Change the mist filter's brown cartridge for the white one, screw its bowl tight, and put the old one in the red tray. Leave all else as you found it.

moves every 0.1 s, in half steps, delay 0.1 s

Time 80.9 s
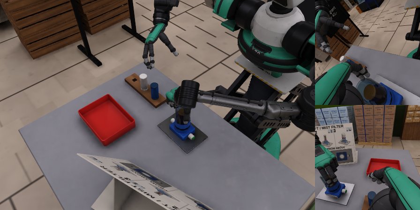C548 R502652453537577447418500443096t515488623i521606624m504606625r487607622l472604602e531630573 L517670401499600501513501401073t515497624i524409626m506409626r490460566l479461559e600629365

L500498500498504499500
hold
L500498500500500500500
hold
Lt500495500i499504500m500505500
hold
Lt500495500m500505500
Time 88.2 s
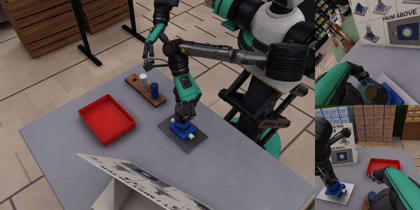C548 R502652453537577447418500443096t515488623i521606624m504606625r487607622l472604602e531630573 L518668401501600500459500591047t514487624i523424626m506425625r490457556l478458551e583607388

Lt502467492i498518496m500517495
Lt502466492
Ll501500500
L500492500e505488504
L500476500e506474511
L500464500t503464491i498519496e508470512
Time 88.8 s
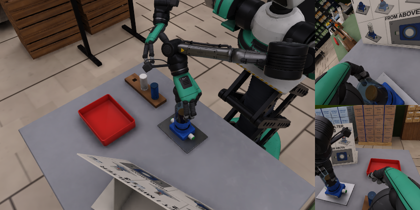C548 R502652453537577447418500443096t515488623i521606624m504606625r487607622l472604602e531630573 L518668401501600500457500590048t514488624i524424625m506425626r490457556l478458550e583606389

L501458498t503459488i497521494m500520493
L501460498t504455486i497524494m500522492
L500460500t504454484i497525493m499523491e508478509
L499460502e508468518
L500462503
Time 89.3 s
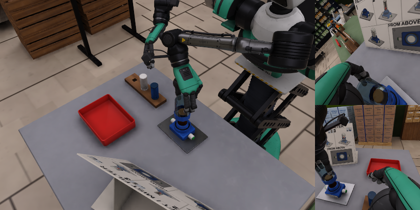C548 R502652453537577447418500443096t515488623i521606624m504606625r487607622l472604602e531630573 L518658401501600500457500590047t514487624i524425625m507426625r490457556l478458550e585600392

L502462504e508478512
L502464501
L505468494
L517474480
L536482462
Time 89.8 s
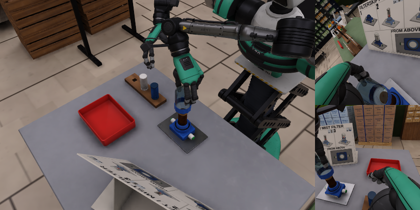C548 R502652453537577447418500443096t515488623i521606624m504606625r487607622l472604602e531630573 L519648401501600500457500590047t514487624i524425625m506426625r490457556l478458550e586594395

L554486441
L565490429e569470446
L566496431e574464458
L568500432
L569504430t505454485
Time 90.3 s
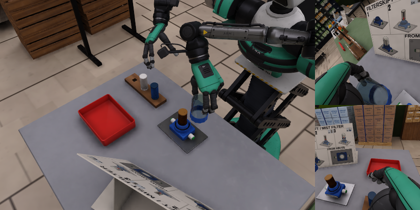C548 R502652453537577447418500443096t515488623i521606624m504606625r487607622l472604602e531629573 L532645386500600500458500591047t514487624i524425625m506426625r490457556l478458550e601588383

L569504425e578500451
L570504423
L570502426
L569500430
L568500432
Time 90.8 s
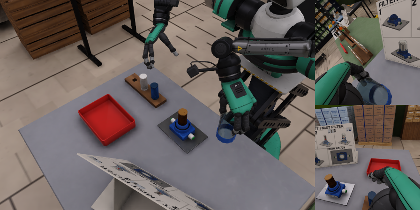C548 R502652453537576447418500443096t515488623i521606624m504606625r487607622l472604602e531630573 L551647367500600500458500591047t514487624i524425625m506426625r490457556l478458550e622588370

L566498431
L561498437
L548496452
L529496470
L511498488
